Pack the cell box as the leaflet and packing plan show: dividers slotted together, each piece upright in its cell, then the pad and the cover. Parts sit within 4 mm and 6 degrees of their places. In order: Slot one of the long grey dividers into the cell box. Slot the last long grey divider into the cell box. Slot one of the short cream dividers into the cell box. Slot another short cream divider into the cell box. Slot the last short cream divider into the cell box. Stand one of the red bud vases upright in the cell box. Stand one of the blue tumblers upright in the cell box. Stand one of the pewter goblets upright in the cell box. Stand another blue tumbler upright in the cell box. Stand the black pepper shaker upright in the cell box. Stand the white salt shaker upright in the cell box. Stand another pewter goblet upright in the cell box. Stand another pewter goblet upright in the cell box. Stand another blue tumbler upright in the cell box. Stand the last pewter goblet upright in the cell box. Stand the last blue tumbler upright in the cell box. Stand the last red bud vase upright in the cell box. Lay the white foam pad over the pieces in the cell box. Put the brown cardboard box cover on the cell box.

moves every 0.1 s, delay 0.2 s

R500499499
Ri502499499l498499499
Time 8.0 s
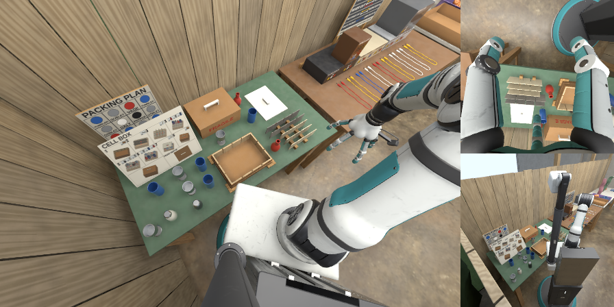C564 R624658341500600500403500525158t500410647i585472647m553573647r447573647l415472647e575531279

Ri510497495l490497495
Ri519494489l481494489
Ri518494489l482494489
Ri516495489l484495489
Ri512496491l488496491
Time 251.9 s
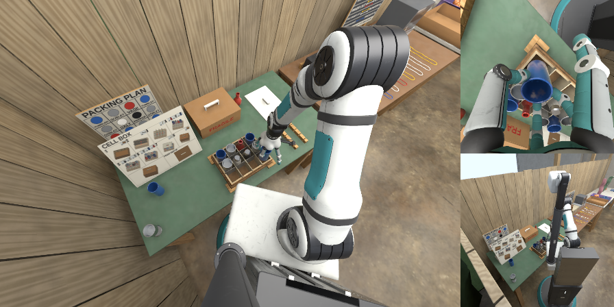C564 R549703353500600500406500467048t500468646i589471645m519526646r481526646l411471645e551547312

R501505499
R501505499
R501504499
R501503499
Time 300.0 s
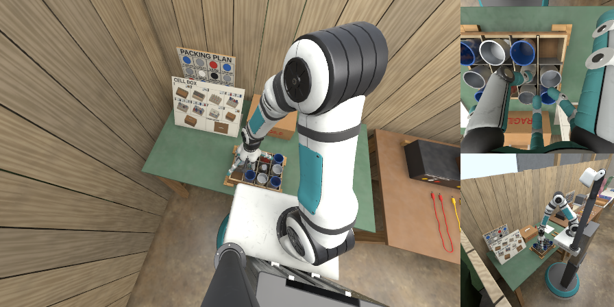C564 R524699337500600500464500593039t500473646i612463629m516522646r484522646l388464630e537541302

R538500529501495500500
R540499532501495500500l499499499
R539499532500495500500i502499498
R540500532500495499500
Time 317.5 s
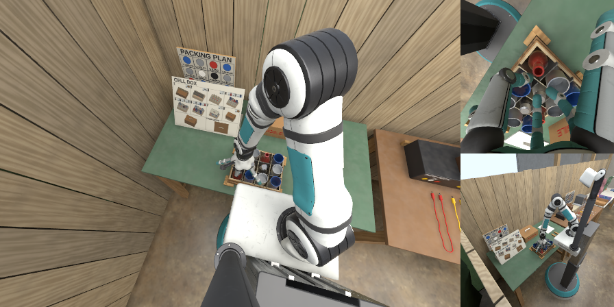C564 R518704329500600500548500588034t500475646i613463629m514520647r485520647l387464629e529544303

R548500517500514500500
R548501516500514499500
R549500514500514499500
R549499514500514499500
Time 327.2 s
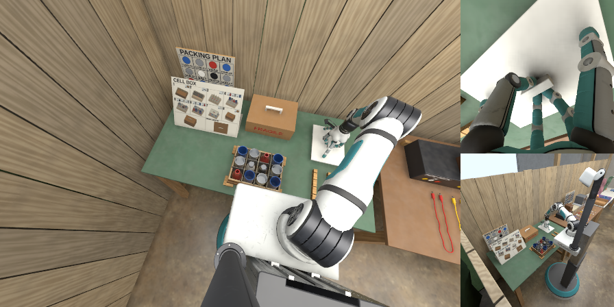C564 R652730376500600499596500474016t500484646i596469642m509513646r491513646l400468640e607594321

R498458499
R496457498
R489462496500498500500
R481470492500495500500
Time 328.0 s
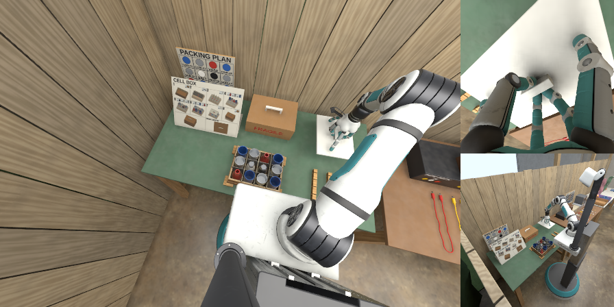C564 R644702374500600500598500481016t500484646i589471645m509513646r491513646l400468640e599569314

R460498484500483501500
R460498485500483500500
R459499485500484500500
R458501485500484501500
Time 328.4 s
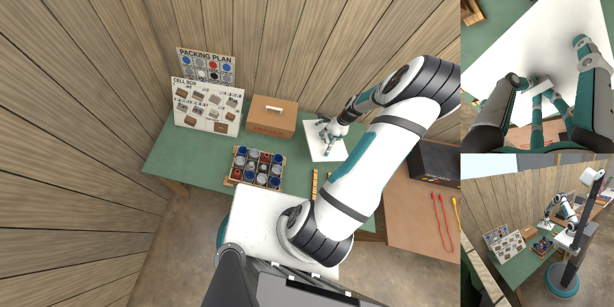C564 R628700368500600500600500507016t500484646i589471645m509513646r490513646l400468640e592560312

R458501484500483501500
R459499483500483500500
R458499483500483500500
R457499483499484501500
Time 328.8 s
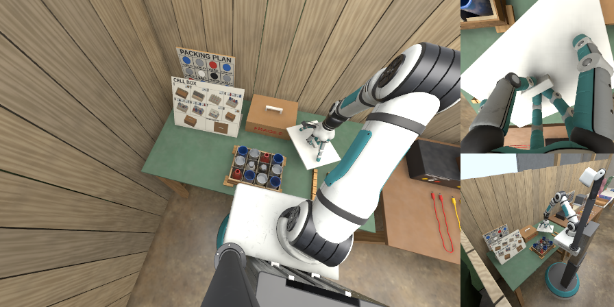C564 R610701362500600500595500532016t500484646i589471645m509513646r490513646l400468640e584554311

R458500484499484501500
R459500484500483500500
R459499483500483500500
R458498482500483501500
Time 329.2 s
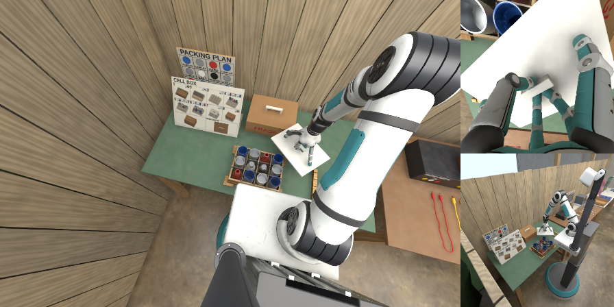C564 R592701355500600499584500554016t500484646i589471645m509513646r490513646l400468640e575549310

R458499483500483501500
R459500484500484501500t500515491m497488494r504488494
R460500485500484501500
R460500484500483500500
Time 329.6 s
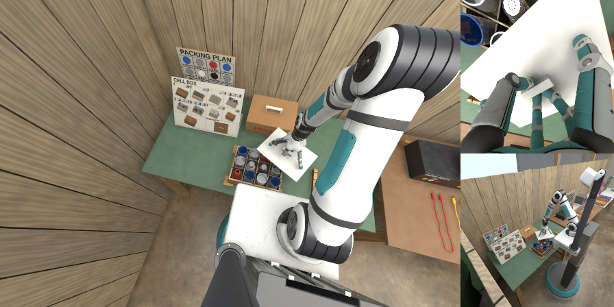C564 R574701349501600500568500574016t500484646i589471645m509513646r490513646l400468640e565545308

R460500484500483500500
R460500483500483501500
R463498485500484501500
R466497488500486501500
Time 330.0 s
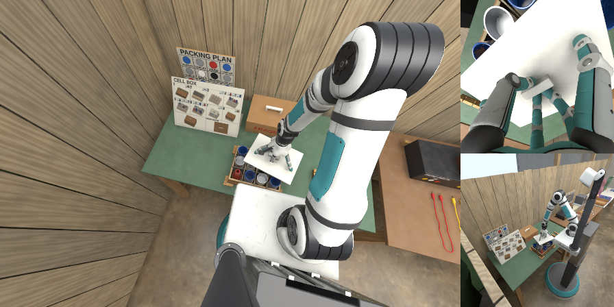C564 R557701342501600500547500588016t500484646i589471645m509513646r491513646l400468640e555543307

R475501492500490501500
R485507494500495501500
R493510497500498501500
R497509498
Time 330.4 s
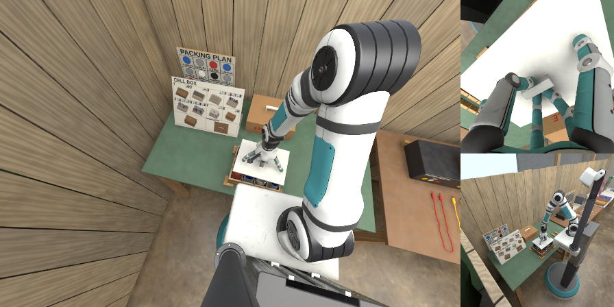C564 R542701338501600500528500596016t500484646i589471645m509513646r491513646l400468640e547542305

R499506498m498487494r503488494
hold
R501499499
hold
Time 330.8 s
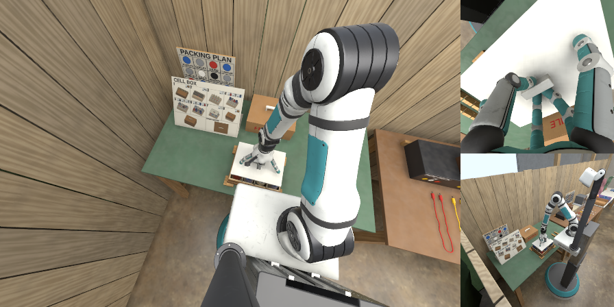C564 R540705337500600500526500596016t500484646i589471645m509513646r491513646l400468640e545545308

hold
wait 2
R502500499
hold
hold
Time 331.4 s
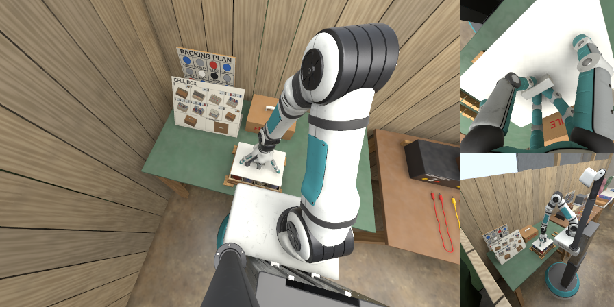C564 R540705337500600500526500596016t500484646i589471645m509513646r491513646l400468640e545545309

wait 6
Rm498488494r502488494
R501502499
R501504499
R501505499
R500504499
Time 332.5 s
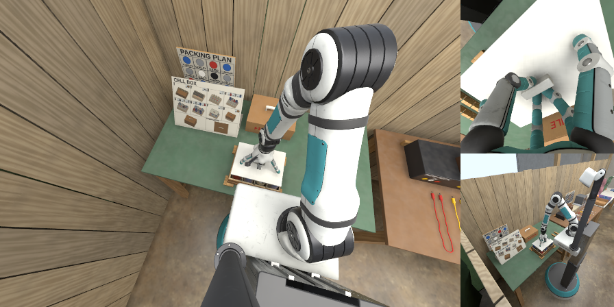C564 R540706337500600500526500596016t500484646i589471645m509513646r490513646l400468640e545545309

R500503499
R500503499
R500502498
R500501498
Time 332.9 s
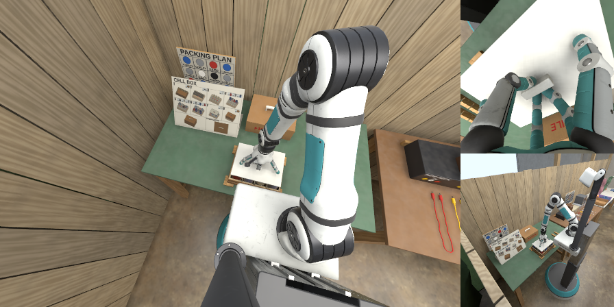C564 R540708337500600500526500596016t500484646i589471645m509513646r490513646l400468640e544547311

hold
R500501498
hold
R500500499
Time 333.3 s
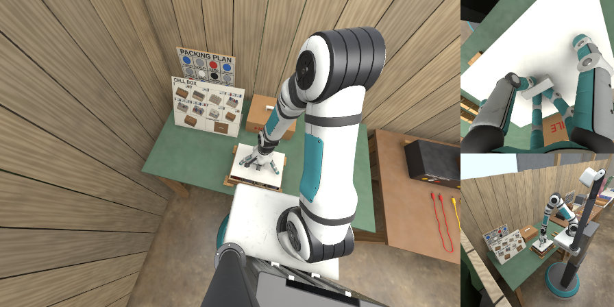C564 R540709337500600500526500596016t500484646i589471645m509513646r490513646l400468640e544547312

R500500499t500512493m493491494r508491494
R501501499
hold
R501499499
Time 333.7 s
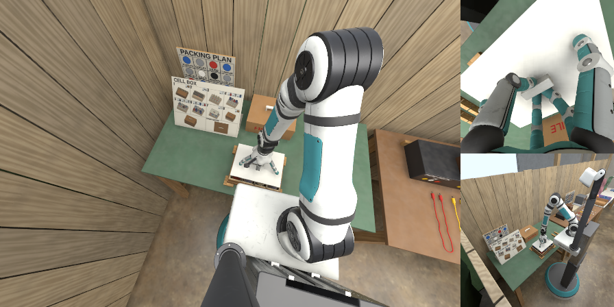C564 R539709337500600500526500596013t500486645i589471645m509511645r491511645l400468640e544548312

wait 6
Rt500512493r504490494
hold
hold
hold
R501499499
R502499499
hold
R502500499
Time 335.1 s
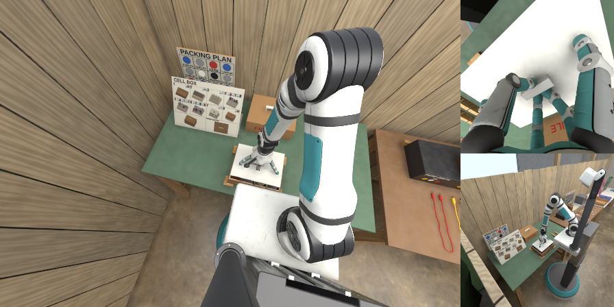C564 R540709337500600500526500596011t500487645i589471645m507511645r493511645l400468640e544548312

R502501499
hold
hold
Rm496490494r503490494
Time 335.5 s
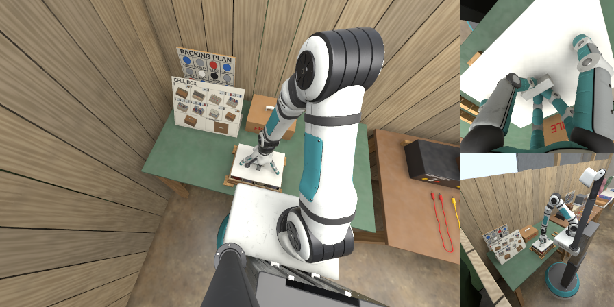C564 R540710337500600500526500596010t500487645i589471645m507511645r493511645l400468640e544548313

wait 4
Rt500510495m497492496r502492496
Rt500504498m499497498r501497498
Rt500499500m500501500r500501500
hold
Rt500499500m501501500r499501500
Rt500499500m501501500r499501500
Rt500496500i503499499m502503500r497503500l498499499
Rt500491501i509497496m505507501r495507501l495498496
Rt500487501i515495491m507509501r493509501l491497493
Rt500487502i515495490m507509502r493508502l493498495
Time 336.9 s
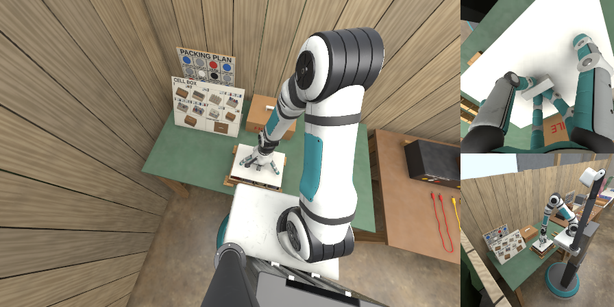C564 R540710337500600500526500596016t500484645i590471644m509513645r492513645l400468640e544548313

Rt500489502i512496491m506507502r494506502l495498496
Rt500492502i510497492m505506502r495505502l496498496
R500501498t500499501i508497494m502502501r498502501l494498494
Rt500504499i504499497m498497499r502497499l495498496
